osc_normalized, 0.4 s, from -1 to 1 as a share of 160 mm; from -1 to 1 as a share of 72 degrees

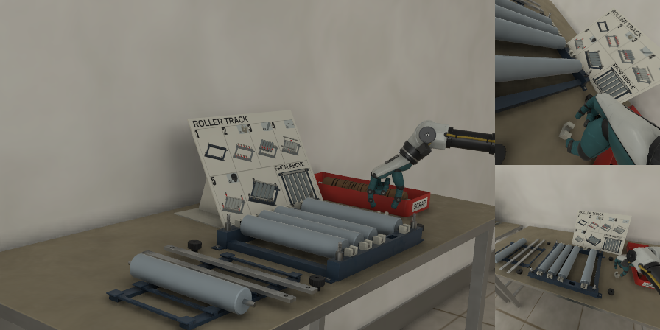R 460 -504 55, 0 0 -100, 99 13 0, 25, tips 15 19 124, 15 75 125, 6 43 74, -10 40 66, -21 39 59. Base. Camera 348 1508 532, 24 -95 -19, -97 -25 5

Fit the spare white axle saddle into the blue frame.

[0.001, 0.007, -0.105, 0.000, 0.000, 0.000, 0.48, 0.000, 0.000, 0.000, 0.000, 0.000, 0.000, 0.000, 0.000, 0.000, 0.000, 0.000, 0.000, 0.000, 0.000, 0.000, 0.000, 0.000, 0.000]
